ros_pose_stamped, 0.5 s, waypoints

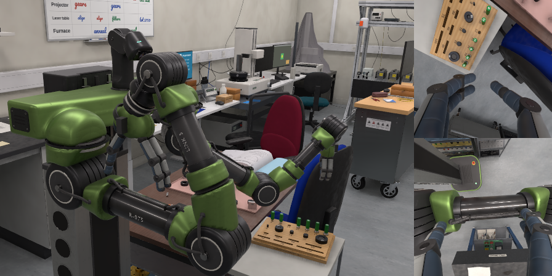R 252 -228 1261, 0 0 -100, 100 0 0, 126, tips 0 -75 146, 12 74 147, -12 74 147. L 477 674 996, 0 6 -100, -40 92 5, 26, tips 0 22 145, 12 -21 147, -12 -21 147. Base. Camera 745 -840 1586, -45 84 -29, 88 48 3
right_pose: {position: {x: 0.2516, y: -0.2283, z: 1.2613}, orientation: {x: -0.707, y: -0.707, z: 0.001, w: 0.000}}
right_gripper: {position: 0.1261}
right_thumb: {thumb_x: 0.0000, thumb_y: -0.0748, thumb_z: 0.1456}
right_index: {index_x: 0.0115, index_y: 0.0736, index_z: 0.1467}
right_middle: {middle_x: -0.0115, middle_y: 0.0736, middle_z: 0.1467}
left_pose: {position: {x: 0.4770, y: 0.6741, z: 0.9965}, orientation: {x: -0.204, y: 0.979, z: 0.028, w: 0.004}}
left_gripper: {position: 0.0255}
left_thumb: {thumb_x: 0.0000, thumb_y: 0.0217, thumb_z: 0.1453}
left_index: {index_x: 0.0115, index_y: -0.0210, index_z: 0.1467}
left_middle: {middle_x: -0.0115, middle_y: -0.0209, middle_z: 0.1467}
base: {forward: 0.0000, left: 0.0000, turn_left: 0.000}

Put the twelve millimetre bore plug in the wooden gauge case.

right_pose: {position: {x: 0.2518, y: -0.2284, z: 1.2613}, orientation: {x: -0.707, y: -0.707, z: 0.001, w: 0.000}}
left_pose: {position: {x: 0.3784, y: 0.7812, z: 1.0769}, orientation: {x: -0.151, y: 0.988, z: 0.032, w: -0.003}}
left_gripper: {position: 0.0256}
left_thumb: {thumb_x: 0.0000, thumb_y: 0.0217, thumb_z: 0.1452}
left_index: {index_x: 0.0115, index_y: -0.0212, index_z: 0.1466}
left_middle: {middle_x: -0.0115, middle_y: -0.0211, middle_z: 0.1466}
base: {forward: 0.0001, left: 0.0000, turn_left: 0.000}
